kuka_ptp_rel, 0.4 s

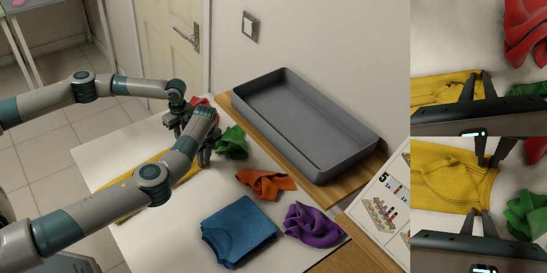R joints 89 5 -96 42 -85 84 -60, 791 -57 16, 0 3 -100, 99 12 0, 21. L joints 85 13 -84 55 87 -86 -41, 776 79 18, 1 -10 -99, 99 13 0, 22. Torso joints 581. Base. Camera 310 -815 1115, 37 58 -73, 84 -54 0

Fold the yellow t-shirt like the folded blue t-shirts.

R: PTP_REL {A1 0.15, A2 0.82, A3 -0.07, A4 2.03, A5 -0.06, A6 0.01, A7 1.19}
R: GRIP(10.7)
L: PTP_REL {A1 -0.16, A2 0.45, A3 -0.02, A4 1.53, A5 -0.21, A6 0.03, A7 1.11}
L: GRIP(9.8)
